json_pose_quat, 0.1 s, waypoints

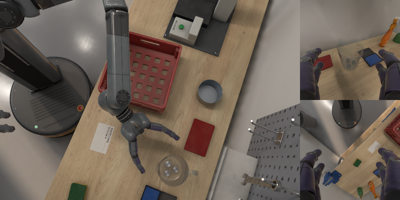R 449 50 433, 0 0 -100, 0 100 0, 151, tips 22 -87 176, 22 87 176, -22 87 176, -22 -87 176. L 698 510 179, 85 29 -44, 33 -95 0, 151, tips 22 88 176, 22 -88 176, -22 -88 176, -22 88 176. Camera 715 472 1183, -20 9 -97, 41 91 0
{"right": {"position": [0.449, 0.050, 0.433], "rotation": [0.000, 0.000, -1.000, 0.000], "gripper": 0.151, "thumb": [0.022, -0.087, 0.176], "index": [0.022, 0.087, 0.176], "middle": [-0.022, 0.087, 0.176], "ring": [-0.022, -0.087, 0.176]}, "left": {"position": [0.698, 0.510, 0.179], "rotation": [0.088, -0.836, -0.139, -0.523], "gripper": 0.151, "thumb": [0.022, 0.088, 0.176], "index": [0.022, -0.088, 0.176], "middle": [-0.022, -0.088, 0.176], "ring": [-0.022, 0.088, 0.176]}}

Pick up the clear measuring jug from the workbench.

{"left": {"position": [0.700, 0.511, 0.177], "rotation": [0.089, -0.836, -0.140, -0.523], "thumb": [0.022, 0.085, 0.176], "index": [0.022, -0.085, 0.176], "middle": [-0.022, -0.085, 0.176], "ring": [-0.022, 0.085, 0.176]}}
